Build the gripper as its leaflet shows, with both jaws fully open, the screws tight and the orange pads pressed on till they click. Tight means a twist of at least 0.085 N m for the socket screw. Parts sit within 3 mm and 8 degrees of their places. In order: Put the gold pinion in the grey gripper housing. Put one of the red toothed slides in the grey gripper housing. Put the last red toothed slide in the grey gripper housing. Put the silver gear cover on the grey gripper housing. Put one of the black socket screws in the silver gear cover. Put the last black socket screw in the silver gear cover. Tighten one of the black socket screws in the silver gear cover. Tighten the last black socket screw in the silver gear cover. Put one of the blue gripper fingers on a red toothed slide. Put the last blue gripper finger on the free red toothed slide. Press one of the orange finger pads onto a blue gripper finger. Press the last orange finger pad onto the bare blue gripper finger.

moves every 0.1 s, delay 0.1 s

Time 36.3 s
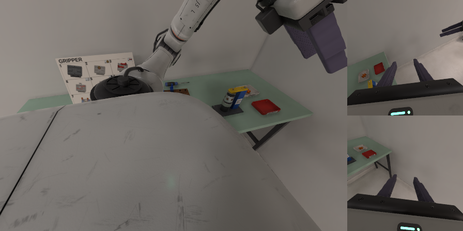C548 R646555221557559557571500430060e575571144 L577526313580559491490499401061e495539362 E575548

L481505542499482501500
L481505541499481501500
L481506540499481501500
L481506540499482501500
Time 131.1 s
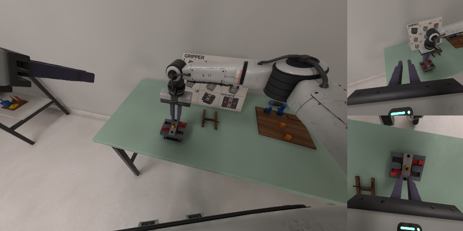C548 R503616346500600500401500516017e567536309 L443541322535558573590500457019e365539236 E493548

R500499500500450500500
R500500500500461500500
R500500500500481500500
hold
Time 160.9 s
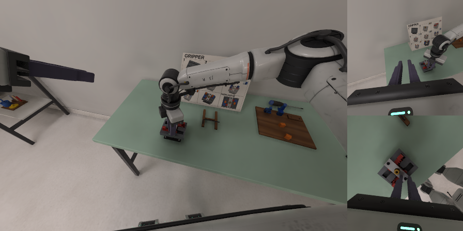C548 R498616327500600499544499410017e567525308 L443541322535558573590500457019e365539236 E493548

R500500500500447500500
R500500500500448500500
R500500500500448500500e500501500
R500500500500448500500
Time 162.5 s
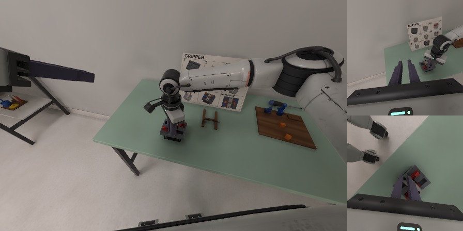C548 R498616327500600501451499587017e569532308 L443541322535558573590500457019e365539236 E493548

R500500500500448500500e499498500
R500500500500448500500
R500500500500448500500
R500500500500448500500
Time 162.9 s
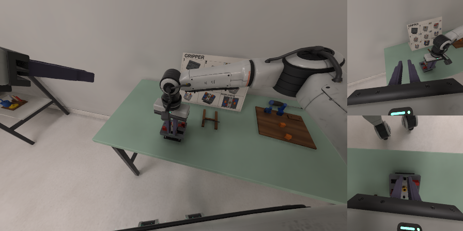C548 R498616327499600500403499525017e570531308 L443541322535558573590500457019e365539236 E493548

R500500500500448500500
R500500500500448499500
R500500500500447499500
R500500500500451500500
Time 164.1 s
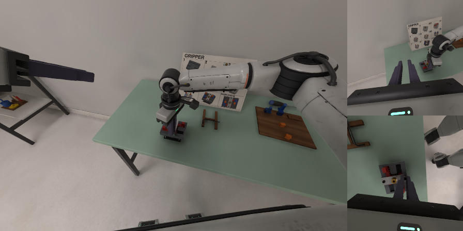C548 R498616327500600499447499415008e569534308 L443541322535558573590500457019e365539236 E493548

R500500500501522500500
R500500500500542500500e499496500
R500500500500551500500
R500500500500552501500
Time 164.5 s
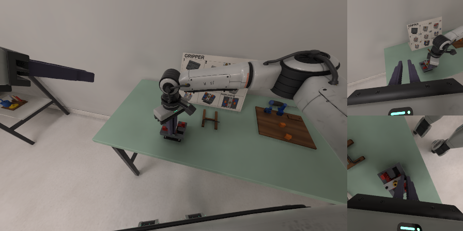C548 R498616327500600500416500445008e569533308 L443541322535558573590500457019e365539236 E493548

R500500500500552501500
R500500500500552500500
R499500500500552500500e498496500
R499500500500552500500
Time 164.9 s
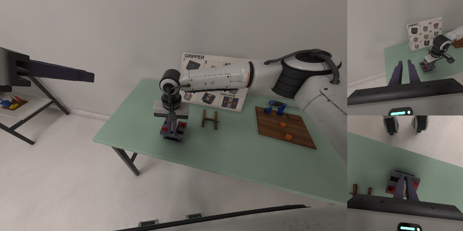C548 R498616327500600500402500522008e570533308 L443541322535558573590500457019e365539236 E493548

R499500500500552501500
R499500500500552501500
R499500500500552501500
R499500500500552500500e497495500
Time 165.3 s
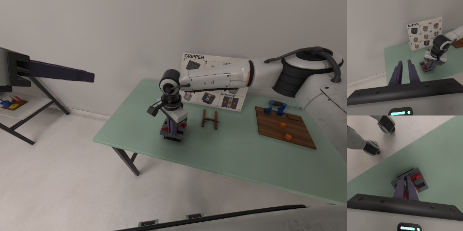C548 R498616327500600500447500585008e569532308 L443541322535558573590500457019e365539236 E493548

R499500500500552500500
R499500500500552501500
R499500501501552501500
R499500501501552500500
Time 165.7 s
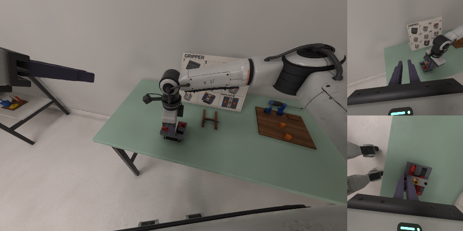C548 R499616327500600500524500597008e569530308 L443541322535558573590500457019e365539236 E493548

R499500501500552500500
R499500501500553500500e497495500
R499500501501553500500
R499500501501552500500
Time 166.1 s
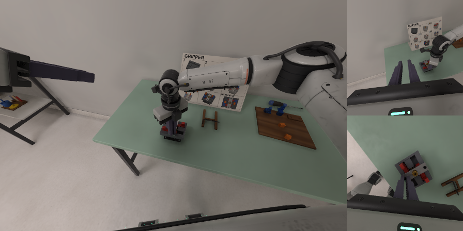C548 R498616327501600500587499550008e568529308 L443541322535558573590500457019e365539236 E493548

R499500501501552501500
R499499501501552501500
R500499501500552500500e499494499
R500499501500552500500
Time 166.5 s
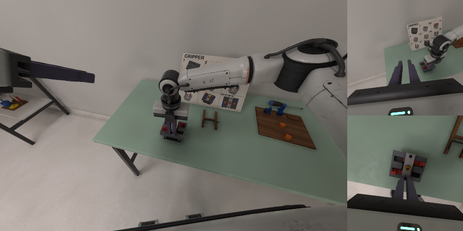C548 R498616327500600500596500473008e568528308 L443541322535558573590500457019e365539236 E493548

R500499501500552500500
R500499501500552500500
R500499501500552500500
R500499501500549500500
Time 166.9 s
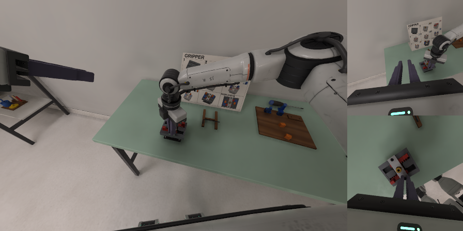C548 R498616327500600499548499412008e567525308 L443540322535558573590500457019e365539236 E493548

R500499501500530499500
R500499501500510499500
hold
hold
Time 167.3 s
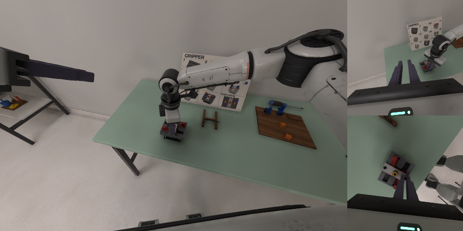C548 R498616327500600499513499401008e566524308 L443541322535558573590500457019e365539236 E493548

R500499501501500500514
R500499500501500500508
hold
hold
hold
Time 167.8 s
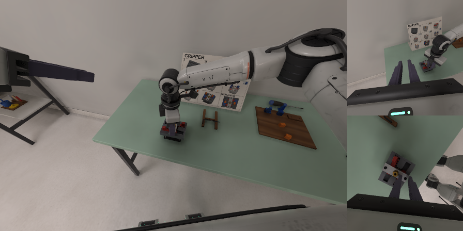C548 R498616327500600500512500401022e566524308 L443541322535558573590500457019e365539236 E493548

hold
R500501500500496500500
R500501500500478500500
R500500500499460500500
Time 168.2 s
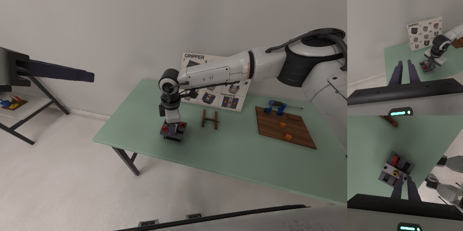C548 R498616327500600500515500401016e566524308 L443541322535558573590500457019e365539236 E493548

R500500500499451500500e501502500
R501500500500449500500
R500500500501449500500
R500500500500450500500
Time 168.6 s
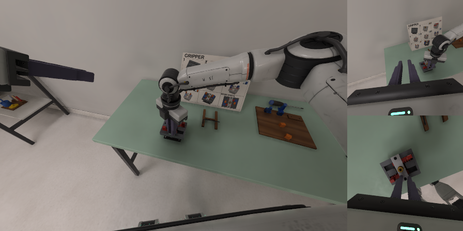C548 R498616327501600499575499433016e567525308 L443540322535558573590500457019e365538236 E493548

R500500500500450500500
R500500500500449500500
R500500500500449500500
R500500501500450500500
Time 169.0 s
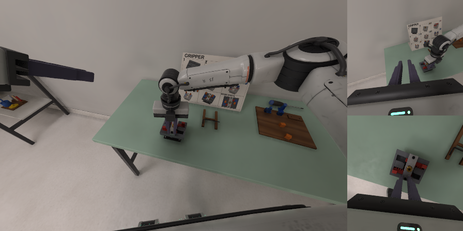C548 R498616327501600500600499505016e568528308 L443540322535558573590500457019e365538236 E493548

R500500500500450500500
R500500500500449500500e501500500
R500500500500449500500
R500500500500449500500
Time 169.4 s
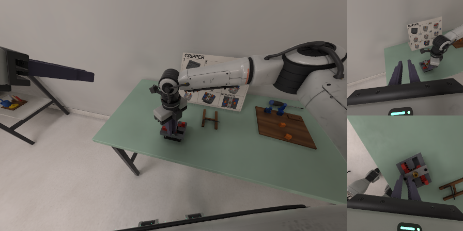C548 R498616327501600500568499573016e568529308 L443541322535558573590500457019e365539236 E493548

R500500500500449500500
R500500500500449500500
R500500500500450500500
R500500500500450500500
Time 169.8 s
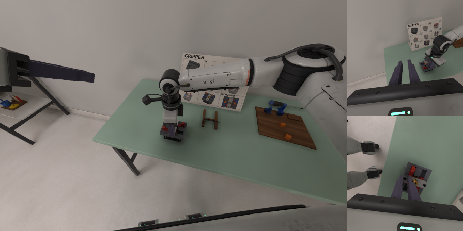C548 R498616327500600501497499600016e569531308 L443541322535558573590500457019e365539236 E493548

R500500500500449500500
R500500500500449500500e500500500
R500500500500449500500
R500500500500449500500
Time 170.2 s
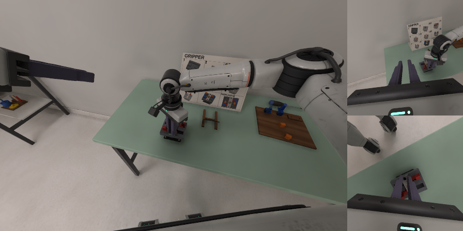C548 R498616327499600501428499569016e570531308 L443541322535558573590500457019e365539236 E493548

R500500500500450499500
R500500500500450499500
R500500499500449500500
R500500500500449500500
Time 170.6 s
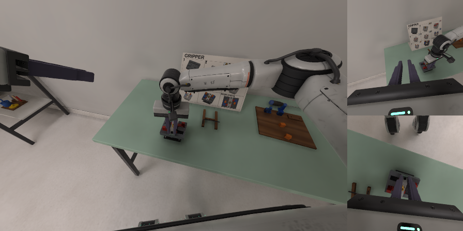C548 R498616327500600500400500499016e570533308 L443540322535558573590500457019e365539236 E493548

R500500500500449500500
R500500500500453500500e499497500
R500500500500471500500
hold
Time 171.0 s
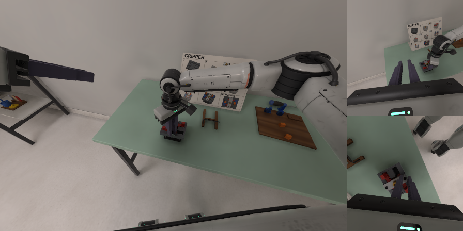C548 R498616327499600500428499430016e570533308 L443541322535558573590500457019e365539236 E493548

hold
R500500500500500500484
hold
hold
hold
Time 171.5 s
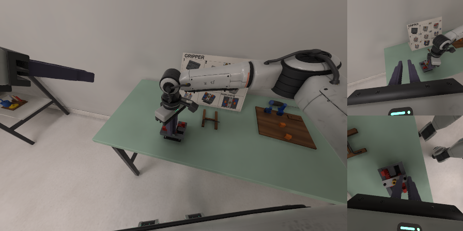C548 R498616327499600499435499424016e570533308 L443541322535558573590500457019e365539236 E493548

hold
hold
R500500500500504500500
R500500500500522500500
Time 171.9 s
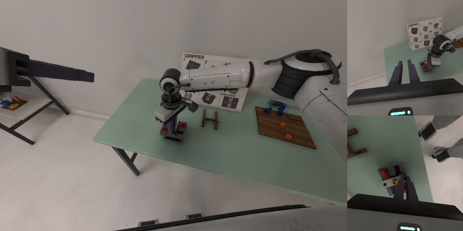C548 R498616327499600499434499425007e570533308 L443541322535558573590500457019e365539236 E493548

R500500500500541500500
R500500500500549500500
R500500500500550500500
R500500500500550500500
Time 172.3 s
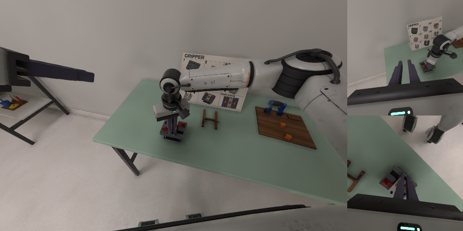C548 R498616327499600500403499476007e570533308 L443541322535558573590500457019e365539236 E493548

R499500500500551500500
R499500500500551500500
R499500500500551501500e499496500
R499500500500551501500
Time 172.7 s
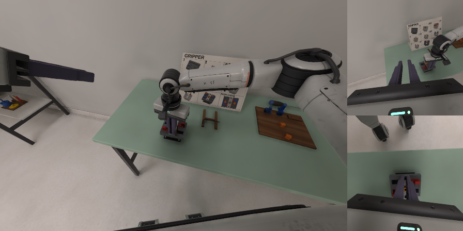C548 R498616327500600500414500551007e569532308 L443541322535558573590500457019e365539236 E493548

R499500500500550501500
R499500500500550500500
R499500500500551500500
R499500500500551501500
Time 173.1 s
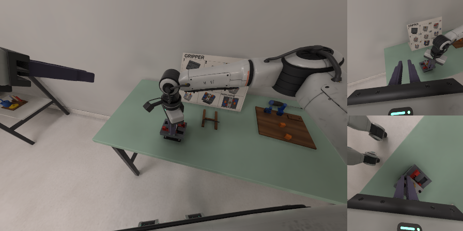C548 R499616327501600500474500597007e569531308 L443541322535558573590500457019e365539236 E493548

R499500501501551501500e498495500
R499500501501551500500
R499500501500551500500
R499500501500550501500
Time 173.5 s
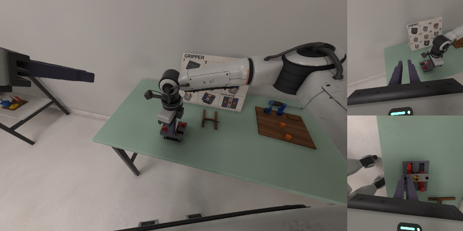C548 R499616327501600500550500587007e568530308 L443541322535558573590500457019e365539236 E493548

R499500501501551501500
R499500501501551500500
R499500501500551500500e496495500
R499500501500552500500
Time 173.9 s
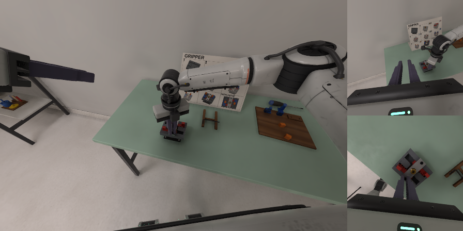C548 R498616327501600500596499528008e568529308 L443541322535558573590500457019e365539236 E493548

R500500500500552500500
R500500499500551500500
R499500500500550500500
R499500500500550500500
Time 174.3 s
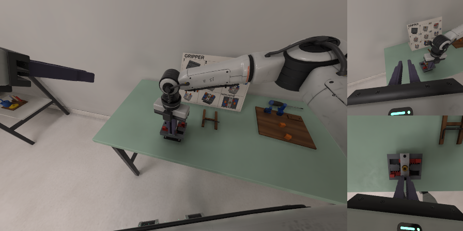C548 R498616327500600500587500452008e568527308 L443541322535558573590500457019e365539236 E493548

R499500500500552500500e497493499
R499500500500552500500
R500500501500548500500
R500500501500529500500
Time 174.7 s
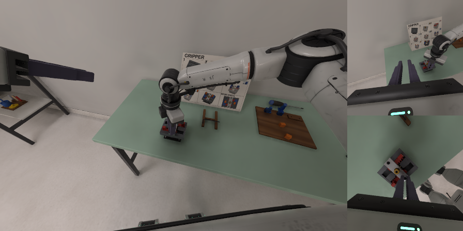C548 R498616327500600500529500404008e567524308 L443540322535558573590500457019e365538236 E493548

R500500501500510500500
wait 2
R500500500500499500515
R500500500500499500509
hold
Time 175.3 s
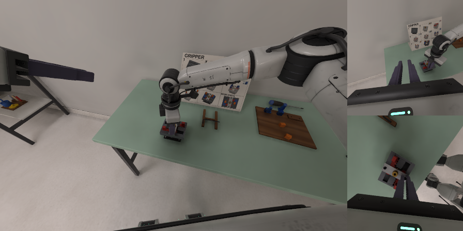C548 R498616327500600499512499401007e567524308 L443540322535558573590500457019e365538236 E493548

hold
hold
hold
R500499500
R500496500500495500500
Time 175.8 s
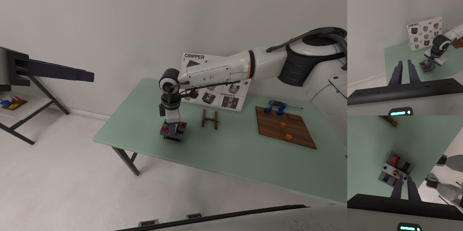C548 R498616327500600499512500401016e567524308 L443540322535558573590500457019e365538236 E493548

R500493500500490500500
R500491500500488500500
R500490500500487500500
R500492500500489500500
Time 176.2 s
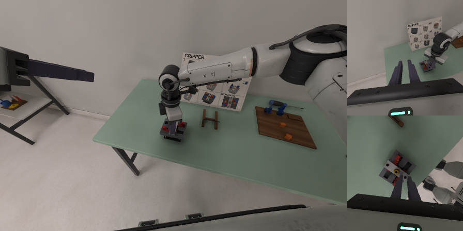C548 R498612327500600500527500404016e567523307 L443540322535558573590500457019e365538236 E493548

R500494500500489500500
R500497500500476500500
R500499500500462500500
R501500500500456499500
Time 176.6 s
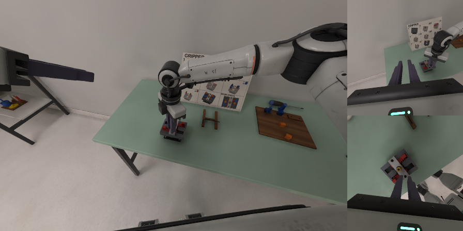C548 R498610327500600500555500417016e568522307 L443540322535558573590500457019e365538236 E493548

R500500500500454500500
R500500500500453500500
R501500500500454500500
R500500500500454500500
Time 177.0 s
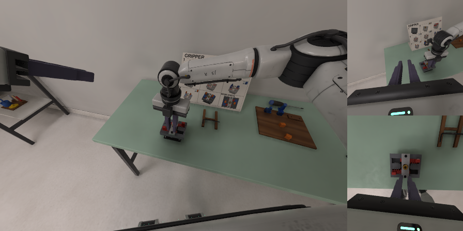C548 R498610327501600500596499472016e568525308 L443540322535558573590500457019e365538236 E493548

R500501500500457500500e500500500
R500501500500473500500
hold
hold
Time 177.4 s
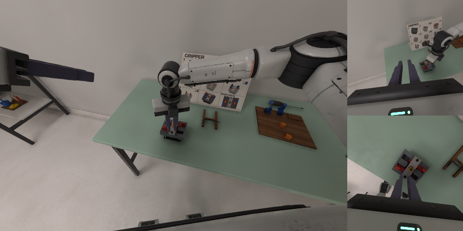C548 R498610327501600500598499522016e568525308 L443540322535558573590500457019e365538236 E493548

hold
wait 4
R500501500500478500500
R500501500500456500500
R500500500500449500500
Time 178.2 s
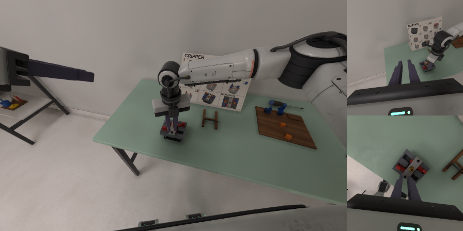C548 R498610327501600500594499535016e569526308 L443540322535558573590500457019e365538236 E493548

R500499500500448500500
R500500500500448500500
R500501500500449500500
R500500500500449500500
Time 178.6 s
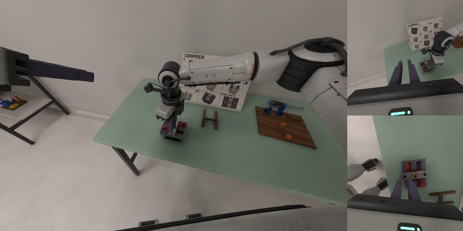C548 R498610327500600500541499591016e569528308 L443540322535558573590500457019e365538236 E493548

R500500500500448500500
R500500500500448500500e500499500
R500500500500449500500
R500500500500449500500
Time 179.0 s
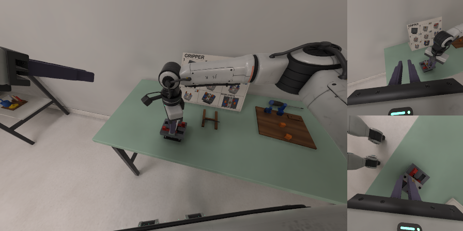C548 R498611327500600501464499593016e570529308 L443540322535558573590500457019e365538236 E493548

R500500500500449500500
R500500501500449500500
R500500500500448500500
R500500500500448500500
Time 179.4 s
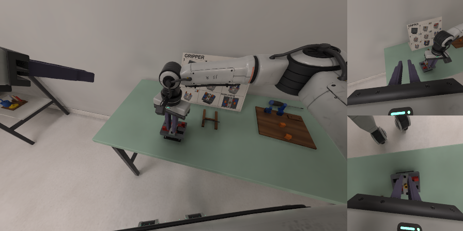C548 R498611327499600500409499541016e570531308 L443541322535558573590500457019e365539236 E493548

R500500500500449500500
R500500500500449499500
R500500500500448499500
R500500500500448500500e499498500
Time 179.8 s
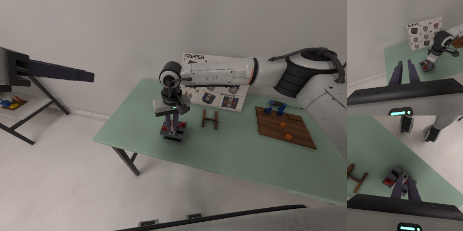C548 R498610327500600500407499464016e570532308 L443541322535558573590500457019e365539236 E493548

R500501500500452500500
R500506500500471500500
R500512500500490500500
R500513500
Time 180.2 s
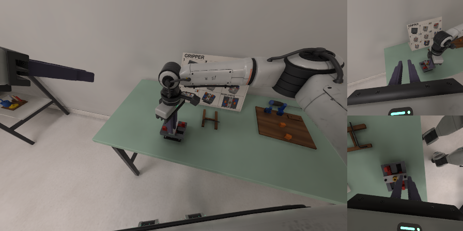C548 R498611327500600499447499415016e570533308 L443540322535558573590500457019e365539236 E493548

R500510500
R500506500
hold
hold
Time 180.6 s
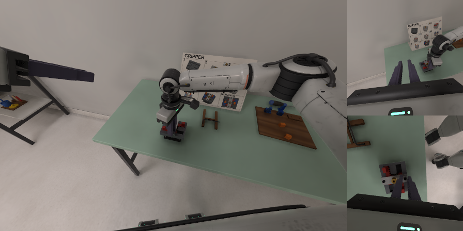C548 R498616327500600499449499414016e570535308 L443540322535558573590500457019e365539236 E493548

R500500500500500500483
hold
hold
hold
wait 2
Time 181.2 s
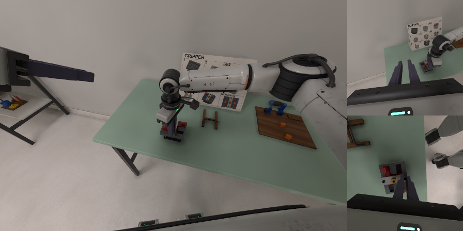C548 R498616327500600499449499414009e570535308 L443540322535558573590500457019e365539236 E493548

R500500500500504500500
R500500500500522500500
R500500500500542500500
R500500500500551500500
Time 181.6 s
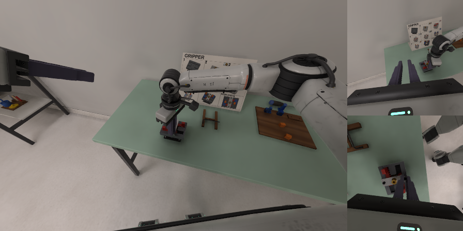C548 R498616327500600499437499423009e570535308 L443540322535558573590500457019e365539236 E493548

R500500500500552500500
R500500500500552500500
R500500500500553500500
R500500500500553500500e499496500
